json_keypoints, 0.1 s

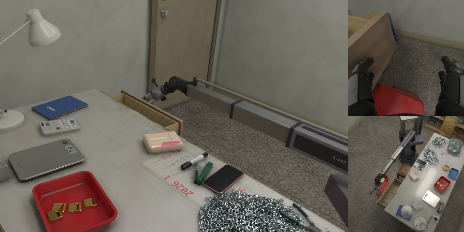R 950 -806 669, 72 -32 -62, -41 -91 0, 126, tips 18 -77 144, 18 82 142, -18 83 142, -18 -83 142. Camera 823 866 1427, -3 -89 -45, -100 -1 7
{"arm": {"points": [864.2, -767.7, 743.4, 980.5, -739.8, 669.6, 920.4, -873.0, 669.2], "thumb": [17.8, -76.6, 144.0], "index": [18.4, 82.0, 142.2], "middle": [-18.4, 82.9, 141.8], "ring": [-18.4, -82.5, 141.7]}}

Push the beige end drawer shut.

{"arm": {"points": [899.4, -733.4, 743.5, 1015.6, -706.1, 669.4, 955.0, -839.1, 669.5], "thumb": [18.8, -88.6, 138.6], "index": [18.4, 81.6, 142.4], "middle": [-18.4, 83.5, 141.7], "ring": [-18.4, -82.6, 141.6]}}
